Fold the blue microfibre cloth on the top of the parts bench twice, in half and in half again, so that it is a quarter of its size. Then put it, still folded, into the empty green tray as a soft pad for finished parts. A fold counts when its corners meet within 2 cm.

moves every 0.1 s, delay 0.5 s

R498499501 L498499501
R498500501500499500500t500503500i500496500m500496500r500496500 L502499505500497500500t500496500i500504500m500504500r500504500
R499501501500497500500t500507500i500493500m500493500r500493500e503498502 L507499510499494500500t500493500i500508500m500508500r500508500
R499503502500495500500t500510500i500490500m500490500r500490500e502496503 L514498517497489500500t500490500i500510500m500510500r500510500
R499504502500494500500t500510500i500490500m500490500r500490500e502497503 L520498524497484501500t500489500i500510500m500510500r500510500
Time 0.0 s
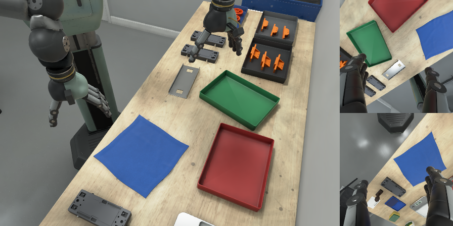C550 R438632360501600499593500537126t500425645i523574647m500574647r477574647e367555384 L535616409499600501407500463126t500576645i523426647m500426647r477426647e509531481

R499504502500493500500t500509499i500490499m500490499r500490499e502499502 L523498528497481501500t500491500i500510500m500510500r500510500
R499504501500492500500t500507499i500490499m500490499r500490499e502497503 L524498528496481500500t500492500i500510500m500510500r500510500
R498505501500492499500t500506500i500490500m500490500r500490500e502497502 L521499527496481501500t500494500i500511500m500511500r500511500
R498505501500492499500t500506500i500489500m500489500r500489500e502501500 L518502527497481502500t500494500i500511500m500511500r500511500
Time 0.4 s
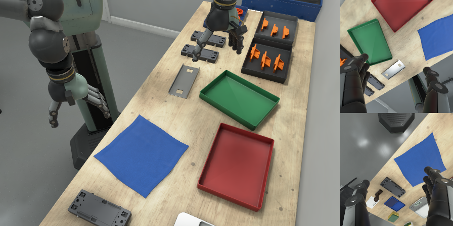C550 R438633360500600499591500541117t500431646i523566647m500566647r477566647e367553385 L538616413499600499411499455117t500569645i523434647m500434647r477434647e512532486

R498505501500492500500t500508500i500489500m500489500r500489500 L516506527498482503500t500493500i500511500m500511500r500511500e506507521
R499506501500491500500t500509500i500488500m500488500r500488500 L514509527498482504500t500492499i500511500m500511500r500511500e505507521
R499506501500491500500t500509500i500488500m500488500r500488500 L513510526497482504500t500491499i500512500m500512500r500512500e505509522
R499505502500492500500t500509500i500488500m500488500r500488500 L513511526497482504500t500491500i500512500m500512500r500512500e504510522
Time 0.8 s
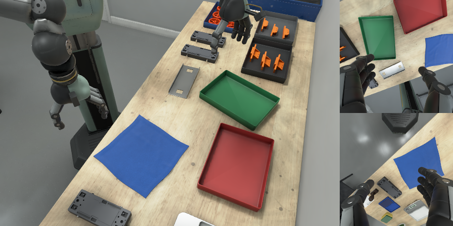C550 R438635361501600499586500551095t500440645i523554646m500554646r477554646e367552386 L549616424498600493427494432095t500559646i523446647m500446647r477446647e518537499

R499505502500492500500t500510500i500488500m500488500r500488500 L510513525498482504500t500490500i500512500m500512500r500512500
R498506501500491500500t500510500i500488500m500488500r500488500 L505518522498482505500t500490500i500512500m500512500r500512500
R498506501500490499500t500510500i500495500m500495500r500495500 L502521519498482507500t500490500i500505500m500505500r500505500e506514516
R499506501500490499500t500510500i500495500m500495500r500495500 L502522519499482507500t500490500i500506500m500506500r500506500
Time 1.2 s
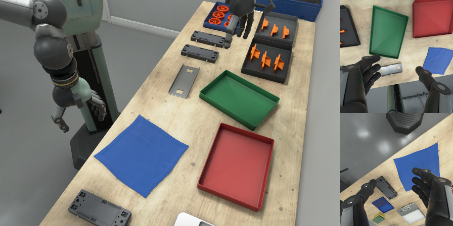C550 R438638361500600500578500562073t500449645i523540647m500540647r477540647e368552385 L556620435495599488450487415074t500551645i523460647m500460647r477460647e521541510

R498506501500490500500t500511499 L499522517499483507500t500489500
R499506501500490500500t500512499 L496526514499483508500t500488500
R500506502500490500500t500503499i500498500m500498500r500498500 L493528511499483509500t500497499i500503499m500503499r500503499
R499507501500489500500t500511497i500493498m500493498r500493498 L489530508500483510500t500489497i500506498m500506498r500506498
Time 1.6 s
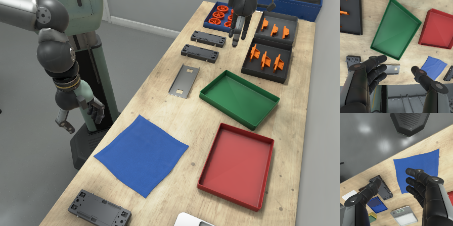C550 R439641361501600500568500574049t500460645i523527647m500527647r477527647e368553385 L560629446490598482480480404049t500540645i523473647m500473647r477473647e523548520

R498508501500488500500t500502500i500499500m500499500r500499500 L485531503500484511500t500497500i500500499m500500499r500500499
R498508501500488499500t500504500i500501500m500501500r500501500 L481532499500485511500t500496499i500501500m500501500r500501500
R499508502500488499500t500506499i500498500m500498500r500498500 L477533495501485511500t500491498i500503500m500503500r500503500
R499508502500487500500t500499501i500502501m500502501r500502501 L473534491502486512500t500500501i500498501m500498501r500498501
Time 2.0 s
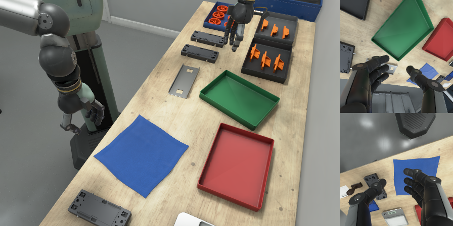C550 R439644362500600500556500583036t500470645i523524647m500524647r477524647e368554385 L558641451482596477508478403036t500530645i523477646m500477646r477477646e527558528

R499509502500487500500t500501500i500500501m500500501r500500501 L469533487503487513500t500501501
R499509501500487500500t500498501i500502500m500502500r500502500 L465531481503488512500
R499509501500486500500 L462528478504490512500
R499509502500486500500i500501500m500501500r500501500 L459525476505491512500
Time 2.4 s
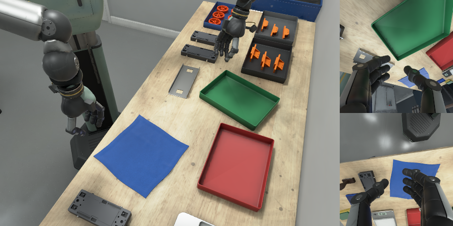C550 R439648362501600500541500591030t500475644i523522646m500522646r477522646e368555384 L551654450473593473531482407028t500524644i523479646m500479646r477479646e530571532

R499509502500486500500 L456520474505492510500
R500509502500486499500 L454513472506494509500e504555475
R499509502500485499500 L453506471507495508500e503543469
R499509501500485500500 L451503470507496506500e503531464
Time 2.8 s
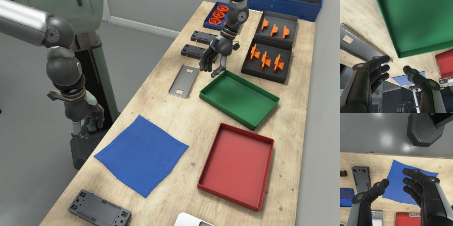C550 R439652362500600500522500598031t500475644i523523646m500523646r477523646e370556384 L536668442461588473550495413031t500525645i523477647m500477647r477477647e535585529

R499509501500486500500 L450502471507497505500e502524461
R499509502500486500500 L450500472508498504500e501518457
R499510502500485500500 L450499474508499502500e500512454
R500511502500483499500 L449499475509499499500e498506451
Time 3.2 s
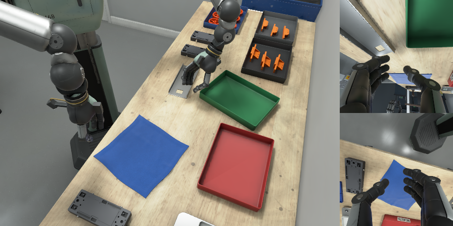C550 R440657363500600500497500600032t500474645i523524647m500524647r477524647e371557384 L514674428450584477558513420031t500525645i523476647m500476647r477476647e537606519

R499512502500482499500 L449499477510498496500e496500447
R499512502500482500500 L452498480509498493500e494493445
R499512502500482500500e506509499 L459498484508498490500e491489446
R499512502500481500500e505510497 L465497487508498487500e488485444
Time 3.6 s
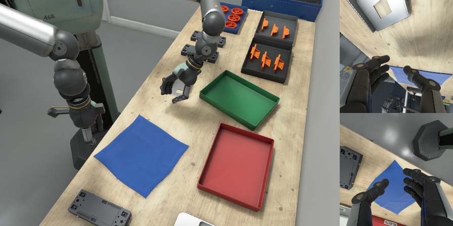C550 R440661363500600500478500597032t500474645i523524647m500524647r477524647e373558385 L495675417447584485559524423031t500525645i523476647m500476647r477476647e537614501

R500512502500482500500 L472498489507497484500e485477447
R500511502500483500500 L481498492505496483500e485469455
R500510503500483499500e503511497 L490498494503494482500e484466461
R499509502500485499500e498515493 L499498495500494482500e484467467
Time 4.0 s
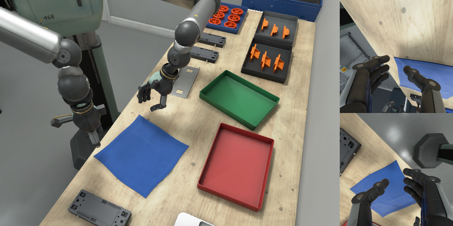C550 R440667363500600500452500588032t500474645i523524647m500524647r477524647e375560384 L476675409457590496564528428031t500525645i523476647m500476647r477476647e535611478

R498508501500488500500e501512495 L502498496499495484500e485472475
R499506502500491500500 L503499497500496488500e487479480
R500503502500494500500 L502500499500497493500
L500499501500499497500
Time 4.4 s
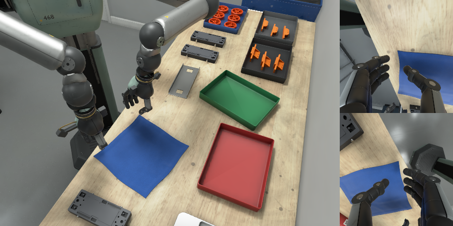C550 R441672364500600500428500569032t500474645i523524647m500524647r477524647e376563384 L468675404484599501576513436031t500525645i523476647m500476647r477476647e528599458

hold
hold
R498499500
hold
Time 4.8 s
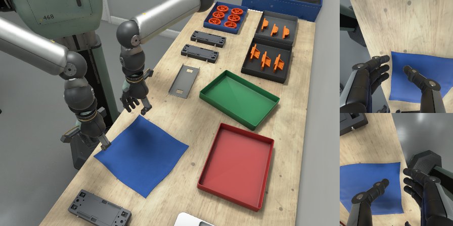C550 R441675364500600501420499560032t500474645i523524647m500524647r477524647e376566383 L470675403499600500580501440031t500525645i523476647m500476647r477476647e523590450

hold
R497499501 L497498501
R497498501
hold
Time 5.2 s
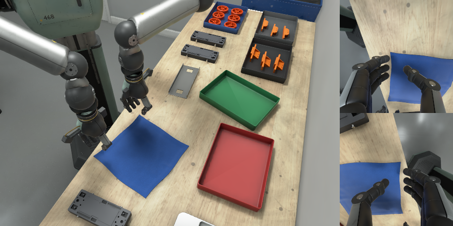C550 R441675364500600501420499560032t500474645i523524647m500524647r477524647e377566383 L470675403500600500580500440031t500525645i523476647m500476647r477476647e523590450

hold
hold
R499511499500499500500 L498513499500499500500e497495496
R499522497e504521495 L497526498500498500500e494494492
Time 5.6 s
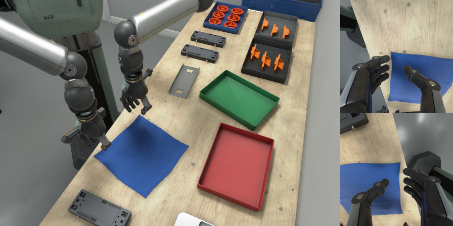C550 R440675364500600501420499560032t500474645i523524647m500524647r477524647e376565382 L470674403500600500580501440031t500525645i523476647m500476647r477476647e523590450

R499526497500498500500e503526493 L498529498e493497492
R498523497e503522495 L497526499499499500500e494500493
R498518499 L498520500e495499494
R499512501 L499512501e495501495
R499505502499500499500 L499505502500500500500
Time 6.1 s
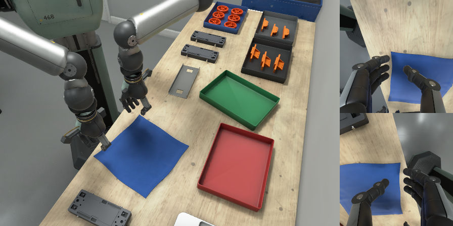C550 R440678364499600501420499560032t500474645i523524647m500524647r477524647e377569382 L469679403500600501580501440031t500525645i523476647m500476647r477476647e522588448

Lt500502501
hold
R499502500t500500501 Li500499500
Ri500498500m500498500r500498500 Lt500500501i500501500m500502500r500502500
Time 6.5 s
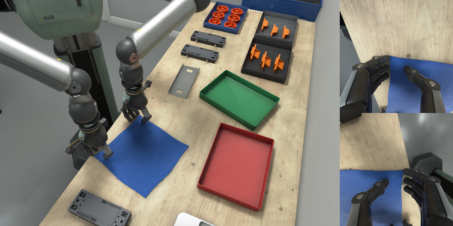C550 R440688362500600500419499558031t500475644i523524647m500524647r477524647e378576380 L469689402500600500581500442030t500524644i523476647m500476647r477476647e520587446

Rt500503501i500495500m500495500r500495500 L499503502t500497501i500504500m500505500r500505500
R498500501t500504501i500495500m500495500r500495500 L499501502
Ri500495500m500495500r500495500 L499501502t500496500i500504500m500505500r500505500
R498501501t500505500i500495500m500495500r500495500 L499501502t500495500i500504500m500505500r500505500
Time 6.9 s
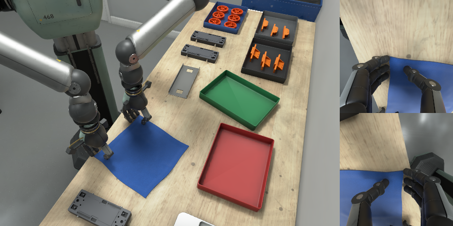C550 R440688363501600500419501558030t500475644i523524647m500524647r477524647e377576380 L469689402500600499581499442031t500525644i523477646m500476647r477477647e519587446

Rt500506500i500495500m500495500r500495500 Li500504500m500505500r500505500
Ri500495500m500495500r500495500 Lt500496500i500504500m500505500r500505500
Rt500505500i500495500m500494500r500494500 Lt500495500i500504500m500505500r500505500
Rt500505500i500495500m500494500r500494500 Li500504500m500505500r500505500
Rt500505500i500494500m500494500r500494500 Lt500496500i500504500m500505500r500505500
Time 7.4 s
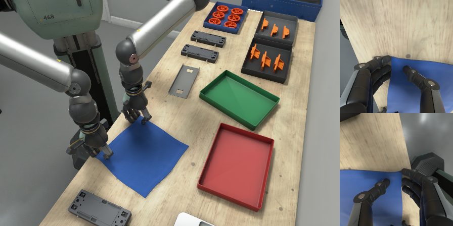C550 R441687362501600500419501558023t500477645i523518647m500518647r477518647e377576380 L469688402500600499581499442024t500523645i523481646m500482647r477482647e520587446

Rt500505500i500494500m500494500r500494500 Lt500496500i500505500m500505500r500505500
Rt500505500i500494500m500494500r500494500 Lt500495500m500506500r500506500
Rt500505500i500494500m500493500r500494500 Lt500501500i500505500m500507499r500506500
Rt500501500i500494500m500493499r500494500 Lt500501500i500505500m500508499r500506500
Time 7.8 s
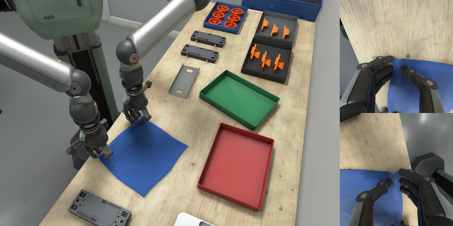C550 R441687362501600500419501558012t500482645i523513647m500512647r477512647e377576380 L469688402500600500581500442014t500519645i523485646m500487647r477487647e520587446

Rt500503499i500498499m500496498r500498499 Li500505500m500509498r500506499
Rt500507497i500497498m500494497r500497498 Li500505500
Rt500508497m500494497r500497498 Li500505500
Li500505500m500504499
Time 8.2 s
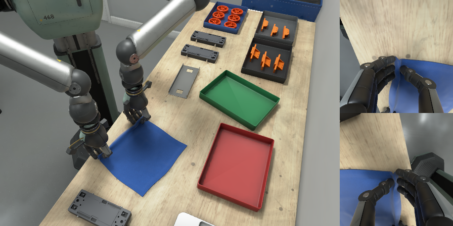C550 R441687362501600500419501558003t500486646i523505647m500507648r477505647e377576380 L469688402500600500581500442008t500517645i523491646m500491648r477494647e520587446

R498499501i500499500 L499499501t500496499i500501499m500505498r500502499
R498492501 L499493501t500495499i500500499m500506498r500503499
R498483501500500500500 L500484501500500499500m500507497e498487500
R499473500498500497500 L501472501498500497500e495473500
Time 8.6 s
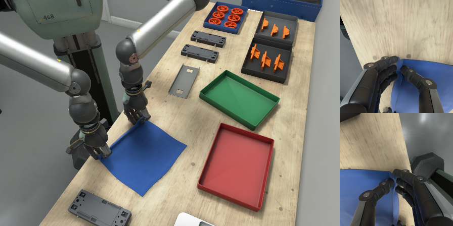C550 R441687362501600500419501558003t500486645i523502646m500507648r477502646e377576380 L469688402500600500581500442007t500519645i523496647m500494648r477498647e520587446

R501464499495500493500 L500463500495500493500e491461499
R502457498492500489500 L501457499492500489500e485454498
R502458498491500488500 L502458498491500487500e480452498
R502466497493500489500 L503465498493500489500e480460499
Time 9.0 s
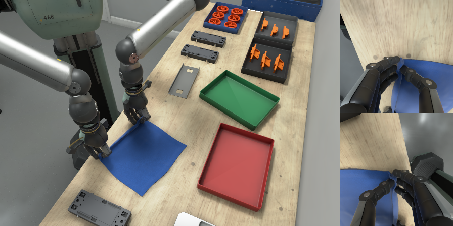C550 R441685362500600500419500558002t500487645i523501646m500507648r477501646e376574380 L469687402500600500581500442006t500518645i523498646m500495648r477499646e519584446

R503477498496500493500 L502477498496500493500e486476499
R502489499498500497500 L501489499498500497500
hold
hold
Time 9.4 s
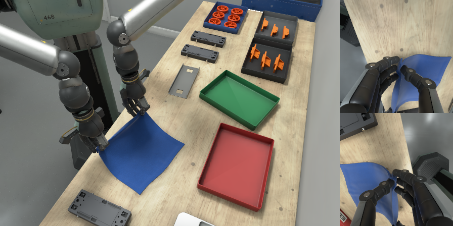C550 R442669361512599491420515558002t500487645i523501646m500507648r477501646e365562380 L471670401512599491580485442005t500518645i523498646m500495648r477500646e514565446

hold
hold
hold
R499499502
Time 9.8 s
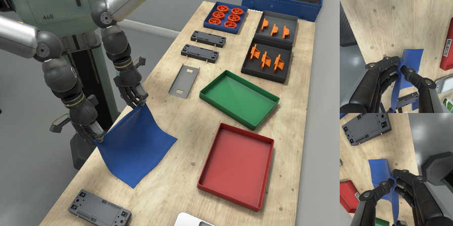C550 R443661360521597485421525556002t500487645i523501646m500507648r477501646e360559380 L472662400521597485578474443005t500518645i523498646m500495648r477500646e510558447

hold
hold
R499500501 L499499502
L499499502
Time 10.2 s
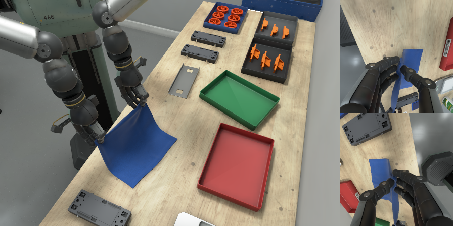C550 R443661361521597485421525556002t500487645i523501646m500507648r477501646e360559380 L472662400521597485578474443005t500518645i523498646m500495648r477500646e510558447

R505504496499500499500 L505504496499500499500
R514510489 L514510489499500498500
R522517483499500498500 L522517484499500498500
R527522479498500497500 L527522480498500498500
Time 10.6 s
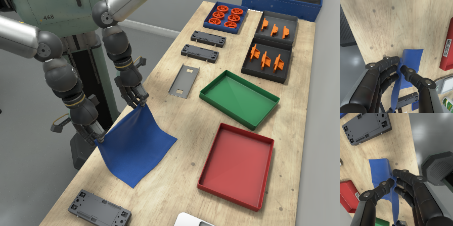C550 R443661361521597485421525556002t500487645i523501646m500507648r477501646e360559380 L472662400521597485578475443005t500518645i523498646m500495648r477500646e510558447

R525524480497501497500 L525524482498500497500
R519522486498501497500 L519521487498500497500
R514521490498500497500 L514520490498500498500
R512521491 L512521491498500498500e500513494
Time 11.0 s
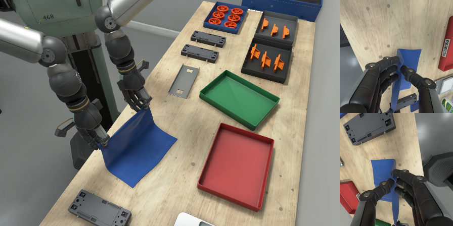C550 R449665356522596484422527556002t500487645i523501646m500507648r477501646e366564379 L477666396523596484578472444005t500518645i523498646m500495648r477500646e512562446

R510519492498500498500 L511520492498500498500
R509516493 L509516493e502516496
R505510496 L505510497499500499500e503514498
hold
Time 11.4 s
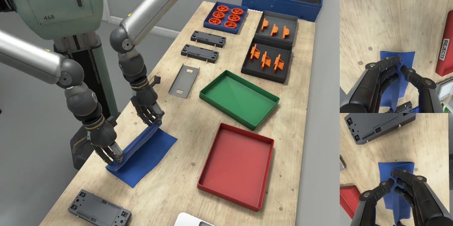C550 R459677348526595482423532556002t500487645i523501646m500507648r477501646e374574379 L488678388526595482577468444005t500518645i523498646m500495648r477500646e514569444

R499499501
L499498501
hold
hold
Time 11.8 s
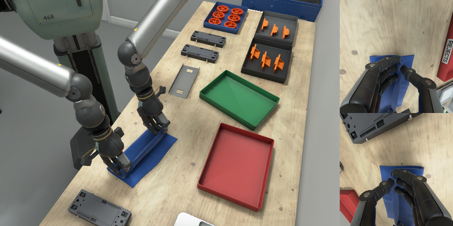C550 R463683346527594481424533555002t500487645i523501646m500507648r477501646e379580380 L491684385527594480576466445005t500518645i523498646m500495648r477500646e514574442

hold
hold
R499499500
hold
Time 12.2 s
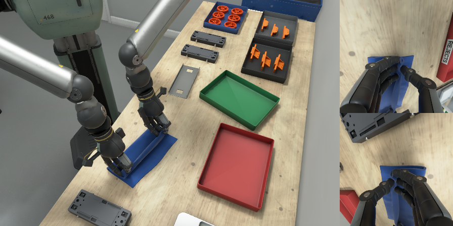C550 R463683346527594480424534555002t500487645i523501646m500507648r477501646e379580380 L491684386528594480576466445005t500518645i523498646m500495648r477500646e514575443

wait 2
Rt500504498i500504500m500497498r500503500 Lt500497498i500497500m500502498r500497500
Rt500495499i500514501m500508499r500514501 Lt500504499i500487501m500491499r500486501
Rt500487500i500518501m500514499r500523501 Lt500509500i500478501m500483499r500480500
Rt500485500i500521501m500515499r500519501 Lt500511501i500483501m500486499r500477501
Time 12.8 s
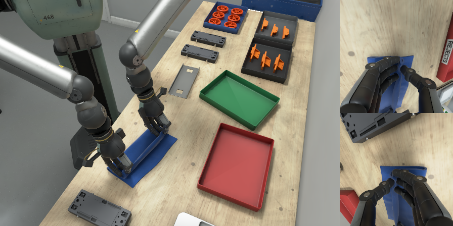C550 R463683345527594480424534555002t500487645i523501646m500507648r477501646e379580380 L491684386528594480576466445005t500518645i523498646m500495648r477500646e514575443

Ri500516500m500515500r500515500 L499499500i500486500m500485500r500483500
Lt500505500i500492500
hold
Rm500502500 L499499501
hold
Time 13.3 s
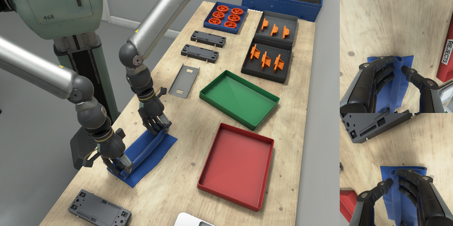C550 R463683345527594480424534555022t500478645i523517647m500518647r477519647e379580380 L491684386528594480576466445024t500524645i523481647m500482647r477483647e514575443

hold
hold
hold
hold
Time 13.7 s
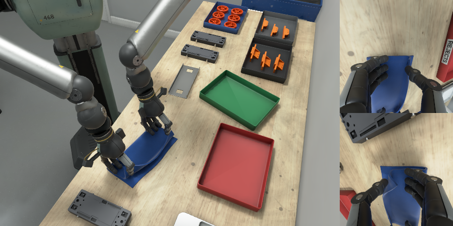C550 R463683345527594480424534555038t500472645i523527646m500527647r477526647e379580380 L492684385528594480576466445038t500529645i523473647m500473647r477473647e514575443

hold
R504498497499500498500 L505498497499500499500
R513497491498500497500 L513497491499500498500
R519493487497500497500 L519493486498500497500
R521488485497500496500 L521488485497500496500
R514480490 L514479490497500497500
R503472498 L503471498
R489466500 L495476499500497500500
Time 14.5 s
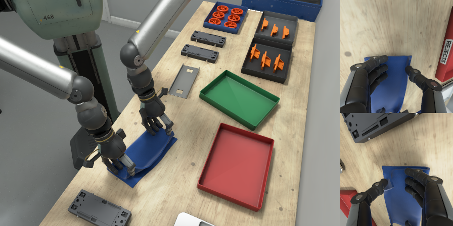C550 R466683343529593479425536555038t500471645i523527646m500527647r477527647e381581380 L494684384529593479576464445038t500529645i523473647m500473647r477473647e515575443

R476467499501501501500 L491489496500493501500
R467467498502502503500e479473498 L488498490499489503500
R463463497503502504500e476469500 L486500486499484505500
R459463499503501504500 L486500486500482505500
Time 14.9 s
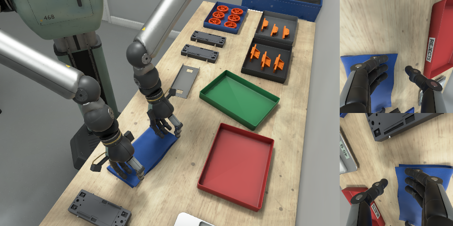C550 R473675339532592477426540554038t500471645i523527646m500527647r477527647e383579382 L501676379532592476574460447038t500529645i523473647m500473647r477473647e516571446

R454466502504501504500 L484500486499481505500
R451471505504501504500 L484500486499482505500
R450473506504501504500 L484499486499482506500e481505483
R449478509504501505500 L485499486499482506500e479500484
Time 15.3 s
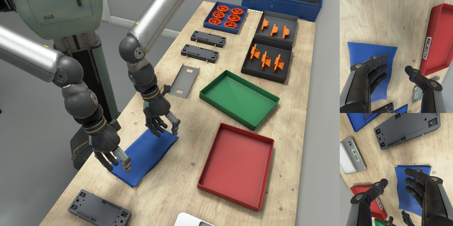C550 R460660338529593478426536556038t500471645i523527646m500527647r477527647e373567381 L497673375532593481584463460038t500529645i523473647m500473647r477473647e511571441

R448482513504501505500 L486500485499482505500e477500484
R448487517504500504500 L486500486499482505500
R448493519503500503500 L485499486499482506500
R449497522503499503500 L486500486499482506500
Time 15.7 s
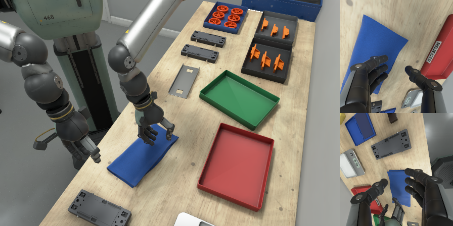C550 R440647339523596482425530559038t500471645i523527646m500527647r477527647e356555381 L490674369528595489594470486038t500529645i523473647m500473647r477473647e504574434

R450499525503499503500e458496509 L486500486499482505500e480509487
R451500527502498502500e457500510 L486500487499482505500e477504487
R452500529501498502500e454510508 L486499486499482505500e478506488
R456499528501498502500e459512508 L486499486498482506500e479511489
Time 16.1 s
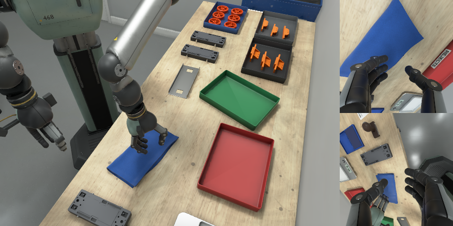C550 R414641347518598487424522561038t500471645i523527646m500527647r477527647e336550383 L483674361522597495596479516038t500529645i523473647m500473647r477473647e495575428

R463499525501498502500 L486500487499482506500
R477499517 L487500487499482505500
L488500487499482505500
R500500502 L488501487499482506500e475511491
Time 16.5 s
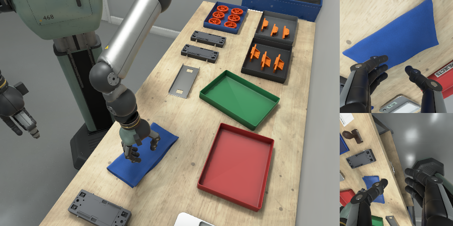C550 R392641358516598489422519559038t500471645i523527646m500527647r477527647e315550388 L476674354515599499589487543038t500529645i523473647m500473647r477473647e487578422

L488501487498482506500e476509493
L489500489498485504500
L491499493499488503500
L495498497499493502500
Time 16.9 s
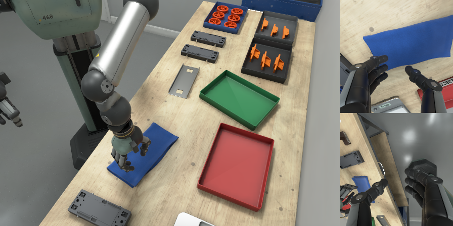C550 R384641364515598490420518558038t500471645i523527646m500527647r477527647e304553392 L470674347506600501575494566038t500529645i523473647m500473647r477473647e478583418

L498499501
L501500503
hold
hold
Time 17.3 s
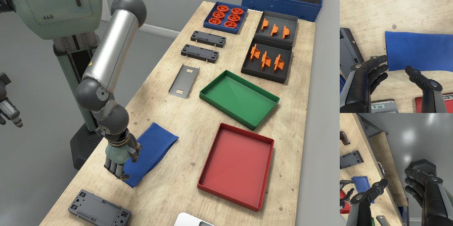C550 R384641364514598490420517558038t500471645i523527646m500527647r477527647e304553391 L465674342501600500559499581038t500529645i523473647m500473647r477473647e469587416

hold
hold
R501498502 L502499505
R502498502
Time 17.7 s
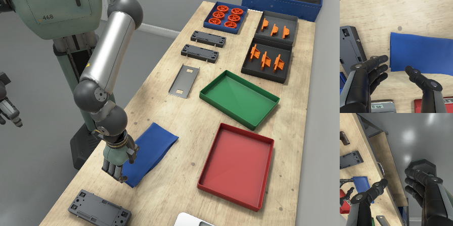C550 R384641364514598490420517558038t500471645i523527646m500527647r477527647e304553391 L465675342500600500559500581038t500529645i523473647m500473647r477473647e469587416

hold
hold
L500499503
L500500503
L500510503500501500500
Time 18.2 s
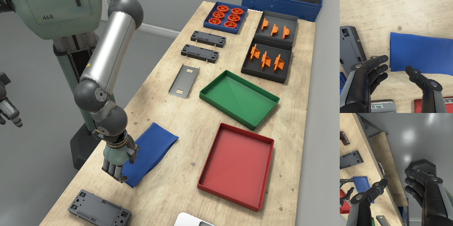C550 R384641364514598490420517558038t500471645i523527646m500527647r477527647e304553391 L465675342500600500559500581038t500529645i523473647m500473647r477473647e471587416

L500522503500503500500
L500526502500503500500
L500524502500502500500
L500519502
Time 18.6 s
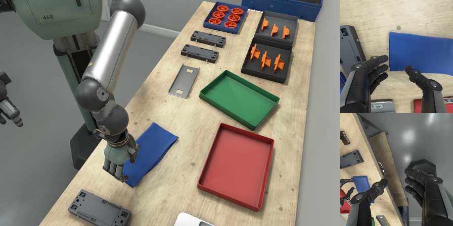C550 R384641364514598490420517558038t500471645i523527646m500527647r477527647e304553391 L465675342500600500559500581038t500529645i523473647m500473647r477473647e470587416

L500513502
L500506503
hold
hold
